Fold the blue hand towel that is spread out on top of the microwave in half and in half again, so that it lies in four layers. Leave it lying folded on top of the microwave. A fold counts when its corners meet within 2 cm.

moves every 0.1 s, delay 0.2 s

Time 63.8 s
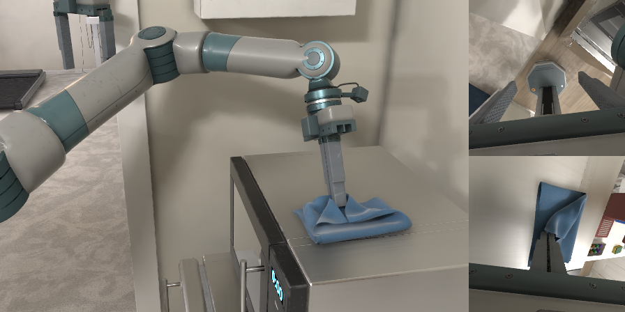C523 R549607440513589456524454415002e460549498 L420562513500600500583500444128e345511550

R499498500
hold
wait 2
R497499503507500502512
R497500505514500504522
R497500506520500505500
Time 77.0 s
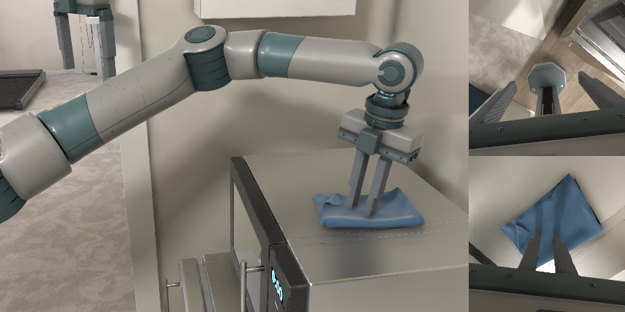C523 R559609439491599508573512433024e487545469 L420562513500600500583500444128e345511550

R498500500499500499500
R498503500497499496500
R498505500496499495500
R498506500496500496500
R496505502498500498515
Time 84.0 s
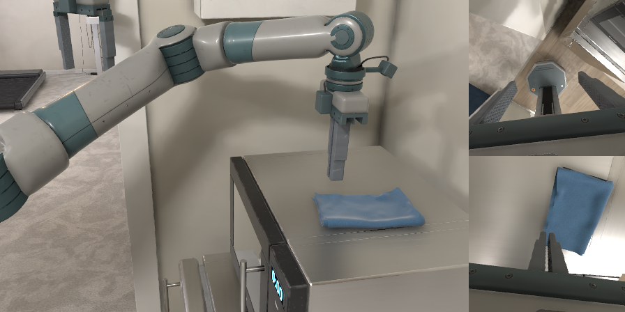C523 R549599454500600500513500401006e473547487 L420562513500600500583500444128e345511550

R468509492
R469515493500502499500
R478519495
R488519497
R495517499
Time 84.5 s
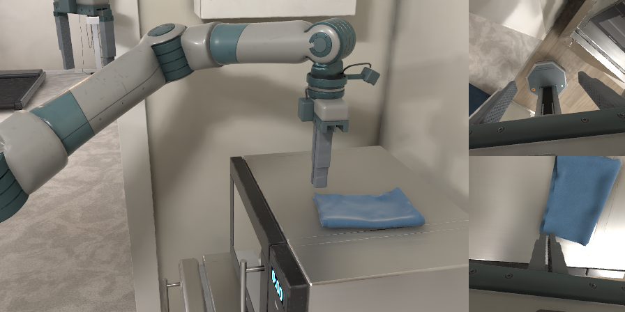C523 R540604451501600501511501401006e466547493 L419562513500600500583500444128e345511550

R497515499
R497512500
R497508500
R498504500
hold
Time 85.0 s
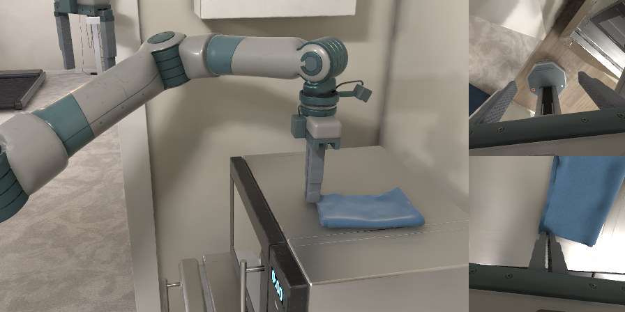C523 R539610451501600500511500401006e466551495 L420562513500600500583500444128e345511550

hold
hold
R499493500
R501484500
R507476502
R513472504
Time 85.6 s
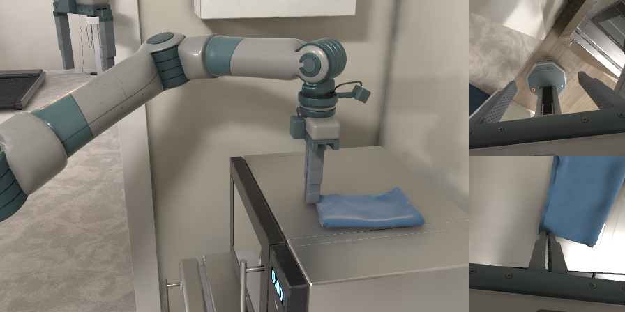C523 R539610451501600500511500401006e466551494 L420562513500600500583500444128e345511550

R518477505
R520485505
R514493504
R508497502
hold
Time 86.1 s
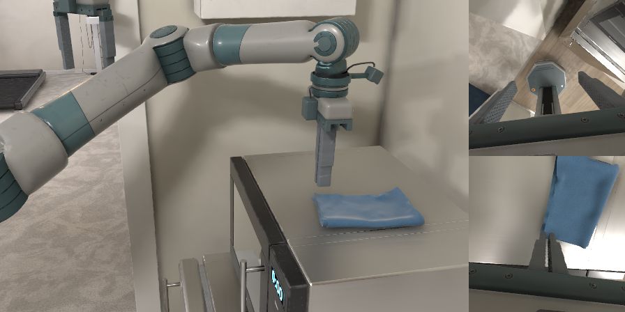C523 R545601453500600500511500401006e470547489 L420562513500600500583500444128e345511550

hold
hold
hold
R494507499
R490516499
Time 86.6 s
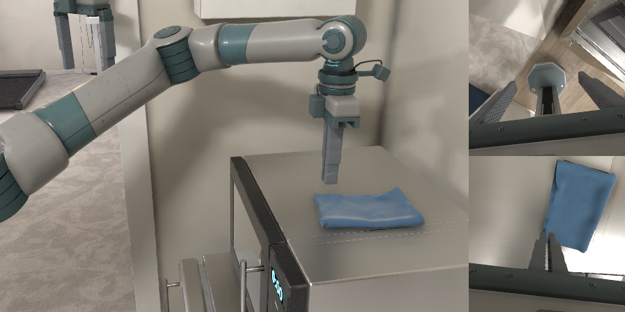C523 R547601453500600500511500401006e471547489 L420562513500600500583500444128e345511550

R489523500
R491523500
R494519500e499510505
R497514499
R498508499
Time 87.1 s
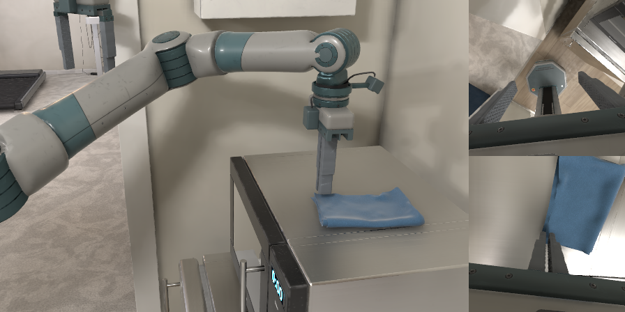C523 R544609454500600500511500401006e469552492 L420562513500600500583500444128e345511550

hold
hold
hold
hold
R499502500500500501500
R502491500
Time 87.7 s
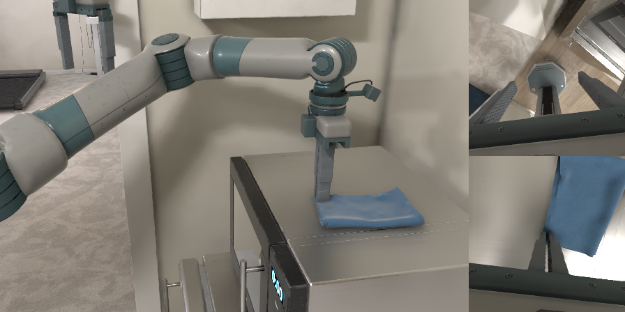C523 R544610453501600500511500401006e469552493 L420562513500600500583500444128e345511550

R508479500500501501500
R523470501
R537468501500502500500
R550475502500502499500
R557484502500502499500
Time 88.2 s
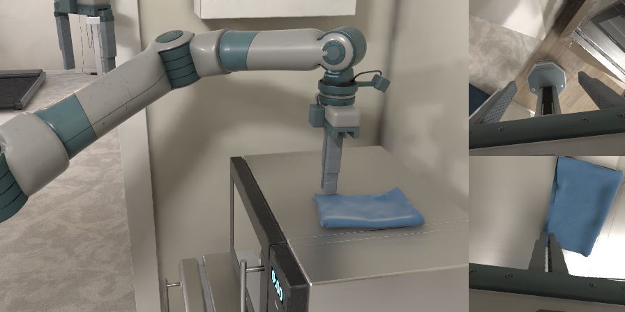C523 R552602454499600500510500400006e473548487 L420562513500600500583500444128e345511550

R558493502500502499500
R557498502501502499500
R549502502501502499500
R539505502
R524505501501501499500
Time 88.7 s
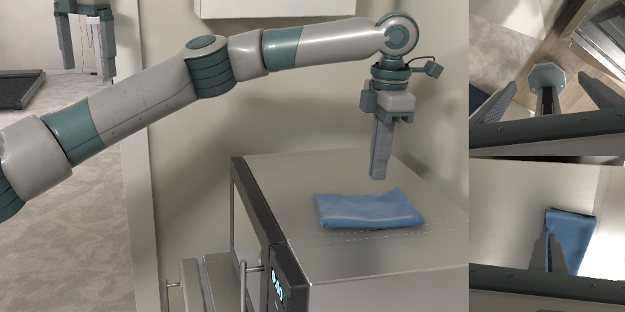C523 R574600455499600499507499400006e491550465 L420562513500600500583500444128e345511550

R511503501
hold
hold
hold
hold
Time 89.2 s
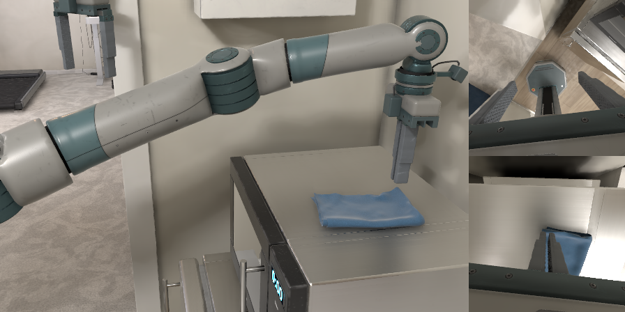C523 R581601455500600500506500400006e497552455 L420562513500600500583500444128e345511550

hold
hold
R497499498
hold
hold
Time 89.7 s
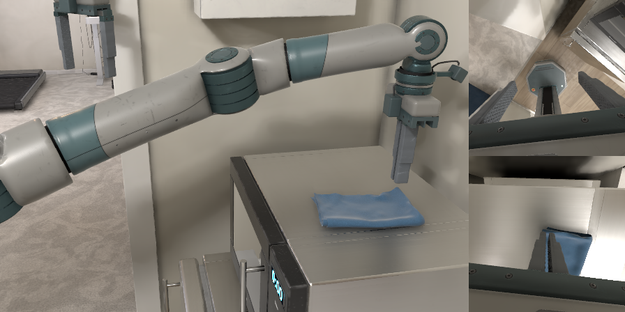C523 R581601455500600500506500400006e497552455 L420562513500600500583500444128e345511550

hold
hold
R499506501
R501514502
R501517501
R501516499
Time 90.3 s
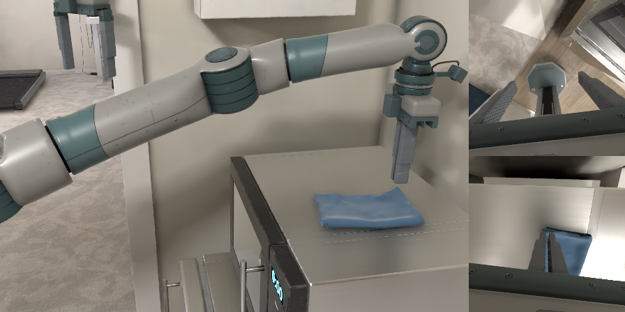C523 R581602455500600500506500400006e497553456 L420562513500600500583500444128e345511550

R500512497
R499511497
R498510497
R498510499
R498507499
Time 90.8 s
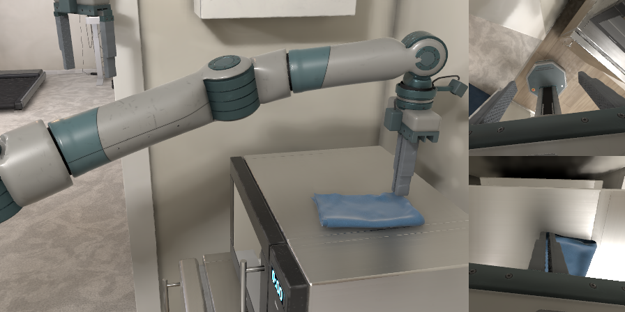C523 R582609455500600500506500400006e498556457 L420562513500600500583500444128e345511550

hold
hold
hold
hold
hold
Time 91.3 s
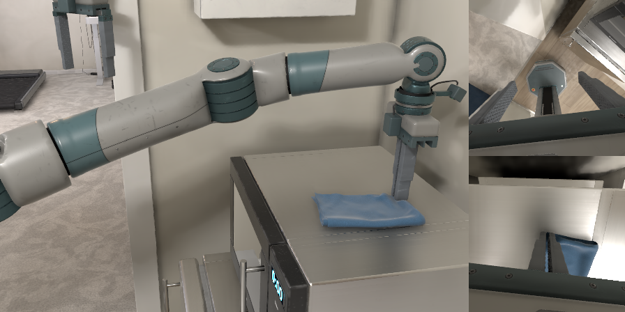C523 R582610455500600500506500400006e498557457 L420562513500600500583500444128e345511550

R497489500501500500500
R495473500501500500540
R488454502501495500540
R477443503500489500540
R463443505500484500540
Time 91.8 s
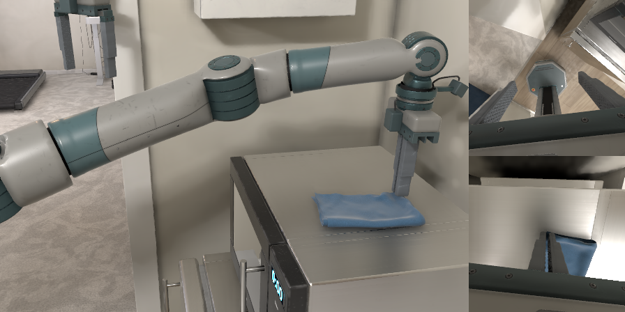C523 R582604455500600501507501400006e497553456 L420563513499600500583500444128e345511550

R455451507500483499540
R454465507500486500540
R460478506500490500540
R473489502499494501540
R486496500499497501540
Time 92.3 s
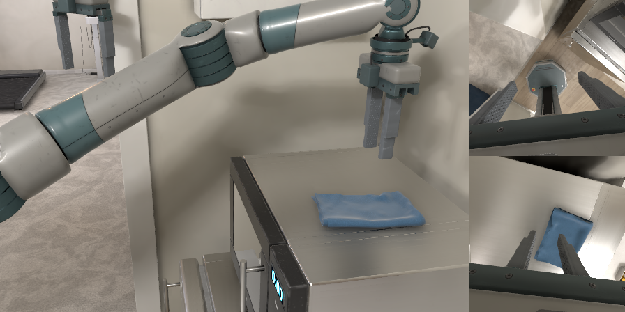C523 R566586458501600501528501404072e485541470 L419562514500600500583500444128e345511550

R494499498499499501534
hold
hold
hold
hold
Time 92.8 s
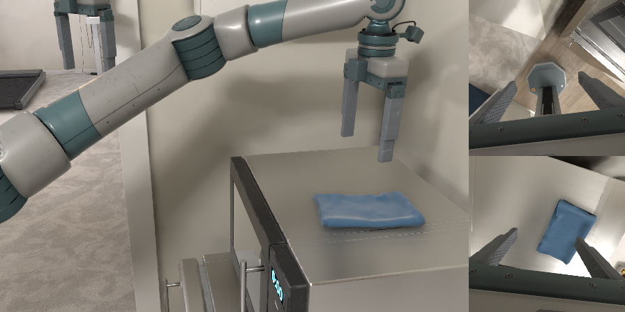C523 R563585458500600500530501405120e482540473 L420562513500600500583500444128e345511550

R498498500
R499498501
hold
R498498501
hold
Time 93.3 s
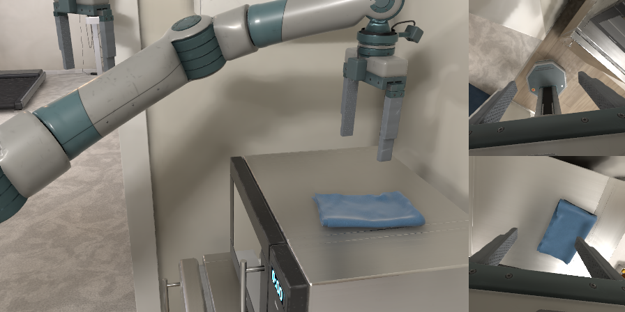C523 R563585458500600500530500405120e482540473 L420562513500600500583500444128e345511550

hold
hold
hold
hold
hold
hold
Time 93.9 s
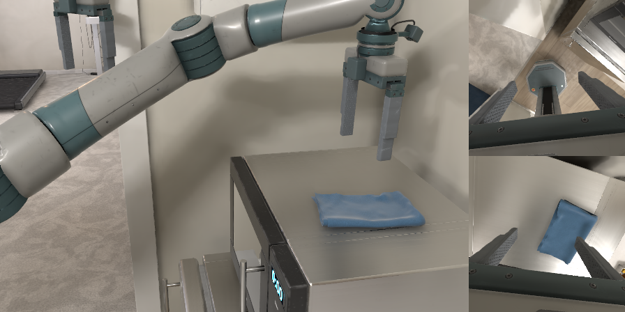C523 R563585458500600500530500405120e482540473 L420562513500600500583500444128e345511550

hold
hold
hold
hold
hold
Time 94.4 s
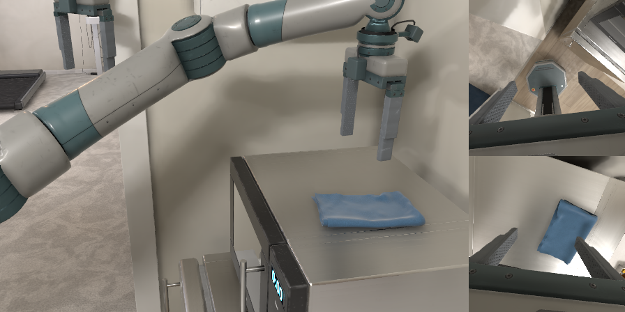C523 R563585458500600500530500405120e482540473 L420562513500600500583500444128e345511550

done
